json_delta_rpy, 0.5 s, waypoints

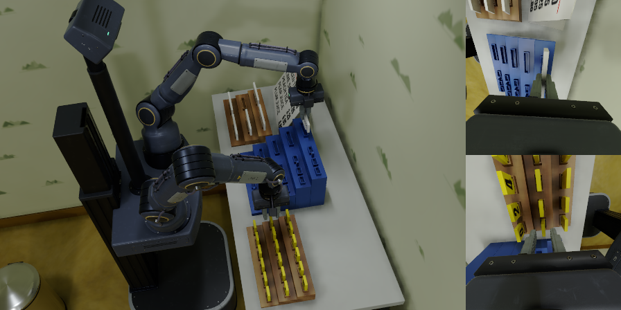R 401 -218 102, 0 0 -100, -100 0 0, 29. L 579 75 238, 0 0 -100, 100 0 0, 7. Base. Camera 267 -1039 1370, 3 66 -75, 99 -13 -8

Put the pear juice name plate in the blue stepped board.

{"right": {"position": {"x": -0.1, "y": 0.4, "z": 0.1}}, "left": {"position": {"x": 0.7, "y": -1.2, "z": -11.3}, "rotation": {"roll": -0.2, "pitch": -0.3, "yaw": 0.0}, "grip": 0.00}, "base": {"forward": 0.3, "left": 0.2, "turn_left": 0.0}}
